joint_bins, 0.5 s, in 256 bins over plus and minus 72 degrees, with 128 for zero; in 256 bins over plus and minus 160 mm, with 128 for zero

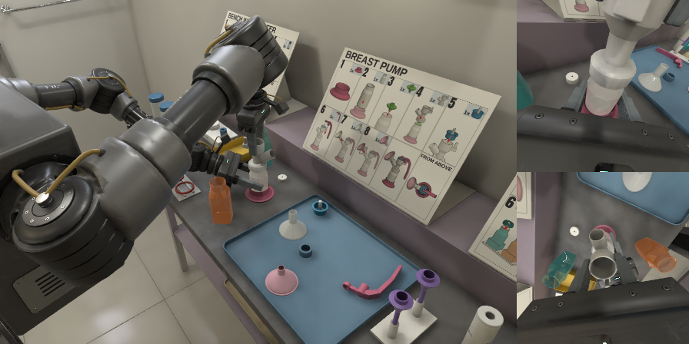R joints 106 -5 -117 63 -72 27 47, 603 -32 167, 0 0 -100, -93 -37 0, 42. L joints 74 22 -120 91 17 -17 -101, 605 -35 50, 52 -77 -37, -83 -56 0, 51. Torso joints 771. Base. Camera -8 -644 710, 57 57 -59, 68 -74 -6

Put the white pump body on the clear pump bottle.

128 129 128 129 128 127 163 70 128 128 128 128 128 128 128 103 129 128 128 128
